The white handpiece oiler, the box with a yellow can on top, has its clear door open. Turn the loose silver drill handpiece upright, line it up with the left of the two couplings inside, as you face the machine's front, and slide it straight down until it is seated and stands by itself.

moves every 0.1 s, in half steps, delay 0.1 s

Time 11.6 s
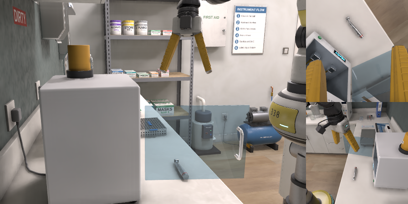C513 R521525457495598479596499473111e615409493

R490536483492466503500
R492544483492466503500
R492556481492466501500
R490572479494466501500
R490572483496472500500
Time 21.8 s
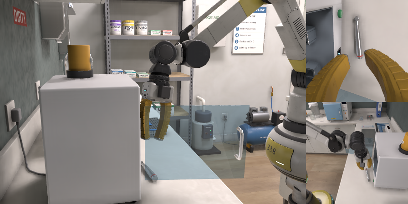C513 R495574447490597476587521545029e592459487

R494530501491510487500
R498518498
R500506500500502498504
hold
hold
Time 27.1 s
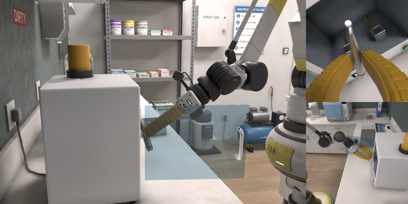C513 R491563429417556491504521598017e605454474

R490496483516480527500
R484496479514480527500
R464496477514482525500
R446498475512484523500
R436502478507490513500
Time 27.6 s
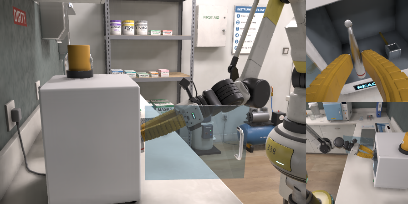C513 R486562424408536483483504598017e597461469

R436506484
R449510489
R463512493
R482506498
hold
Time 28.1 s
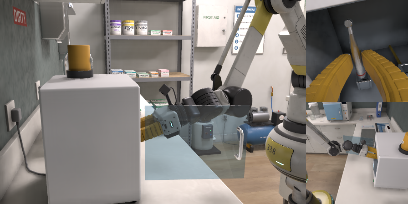C513 R471564419407531480479500598017e589468466

hold
hold
hold
R500500500
R500502500
R498506502
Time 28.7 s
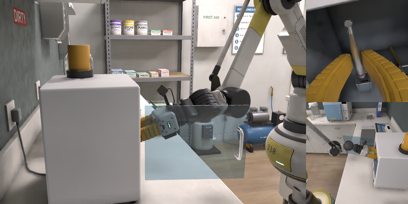C513 R471564419407531480479500598017e589468466

R500508502
R500510500
R500508500
R500508500
R500510500
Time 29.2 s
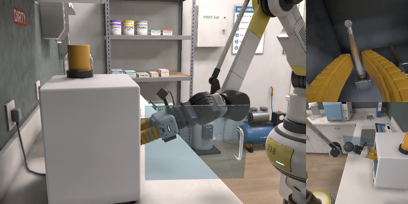C513 R471566419407531480479500598017e587470466

R500510500
R500510500
R500510500
R500510500
R500512500
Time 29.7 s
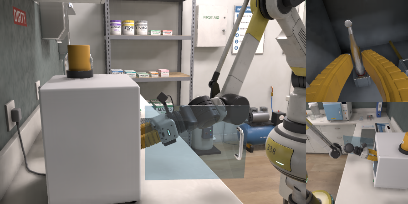C513 R471569419407531480479500598017e586472465

R500512500
R500510500
R500510500
R500510500
R500510500
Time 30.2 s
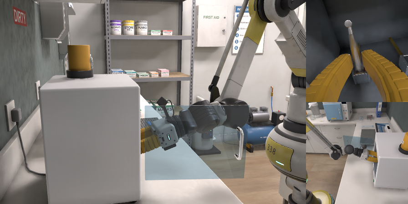C513 R471573419407531480479500598017e584474464

R500510500
R500510500
R500500500
hold
hold
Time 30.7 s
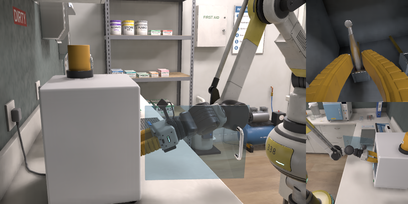C513 R471574419407531480479500598017e583475464

hold
hold
hold
R500500500500500500520
hold
hold
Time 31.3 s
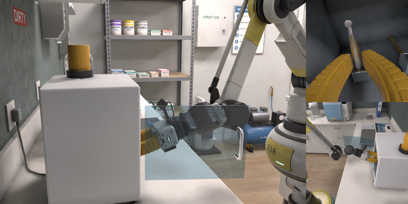C513 R471574419407531480479500598017e584475464

hold
hold
hold
R506498501
R520494504
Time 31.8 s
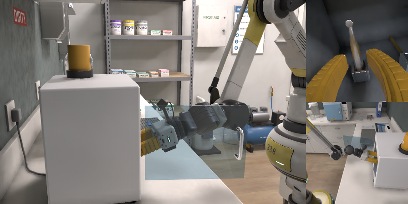C513 R471574420407531480479500598035e584475464

R537490509
R555482513
R570474516
R574468515
R568468514
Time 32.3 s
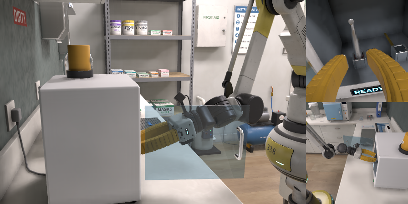C513 R485569423407531480479500598035e590469465

R551474511
R535482507
R514492505
hold
hold
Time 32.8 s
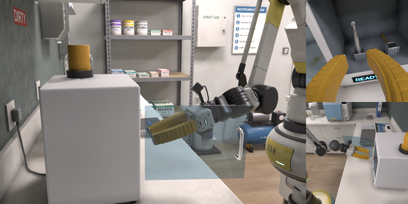C513 R495564425407531480479500598035e598461467

hold
hold
hold
hold
hold
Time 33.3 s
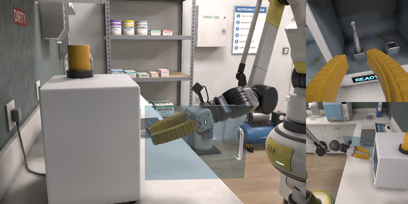C513 R495564425407531480479500598035e598461467

hold
hold
hold
hold
hold
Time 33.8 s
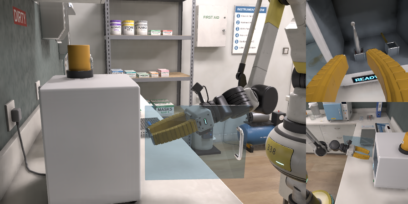C513 R495564425407531480479500598035e598461467

done
